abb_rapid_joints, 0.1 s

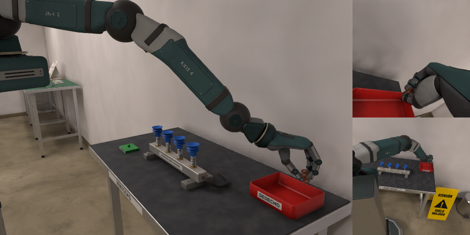R joints 54 89 49 -16 0, 528 -623 80, 20 -28 -94, 55 -76 34, 7, tips 16 35 124, 22 58 126, 4 57 125. Torso joints 867. Base. Camera -183 -871 415, 69 68 -24, 69 -72 -4
MoveAbsJ [54.2,89.1,49.5,-15.6,-0.2], vmax, fine, tool0;
g_MoveTo 7.2;
Set_thumb [16.3,35.0,124.2];
Set_index [21.9,57.7,125.6];
Set_middle [4.0,56.8,125.4];
Set_torso [867.0];
Set_base [0.0,0.0,0.0];

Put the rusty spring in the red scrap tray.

MoveAbsJ [54.2,88.6,50.0,-14.5,-0.2], vmax, fine, tool0;
g_MoveTo 0.0;
Set_thumb [17.5,46.9,120.3];
Set_index [21.0,49.7,122.8];
Set_middle [4.7,52.1,123.4];
Set_base [0.2,0.0,0.0];
